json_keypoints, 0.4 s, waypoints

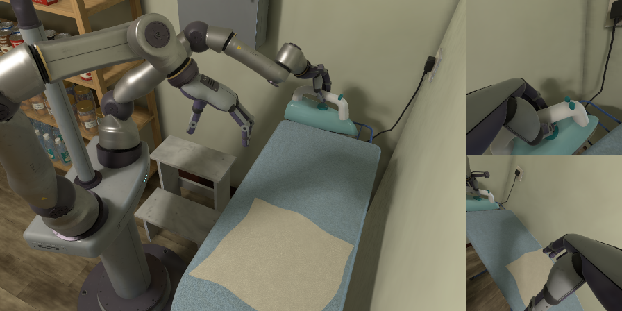R 446 -128 1188, 0 0 -100, 100 5 0, 106, tips 16 -12 136, 28 115 137, 6 116 138, -18 116 134. L 742 400 982, 40 -9 -91, -40 -91 -9, 16, tips 18 -33 136, 24 -67 139, 5 -63 136, -13 -59 133. Camera 564 -734 1670, -10 74 -67, 99 15 2
{"right": {"points": [445.9, -128.4, 1308.0, 383.2, -131.8, 1188.0, 508.6, -124.9, 1188.0], "thumb": [16.4, -12.1, 135.7], "index": [28.4, 114.7, 137.3], "middle": [5.5, 115.8, 137.9], "ring": [-17.6, 115.8, 133.9]}, "left": {"points": [693.3, 411.0, 1091.3, 734.5, 383.7, 980.5, 749.0, 416.3, 983.7], "thumb": [17.6, -33.0, 136.1], "index": [23.9, -67.4, 138.7], "middle": [5.5, -63.3, 136.5], "ring": [-12.5, -59.2, 132.5]}}

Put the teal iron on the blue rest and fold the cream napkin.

{"right": {"points": [445.7, -128.4, 1308.1, 383.0, -131.8, 1188.1, 508.4, -124.9, 1188.1]}, "left": {"points": [693.1, 411.1, 1094.5, 737.7, 391.1, 984.5, 745.9, 409.6, 986.3], "thumb": [20.4, -63.3, 123.5], "index": [21.9, -44.0, 129.1], "middle": [5.5, -57.2, 133.8], "ring": [-12.3, -56.4, 131.8]}}
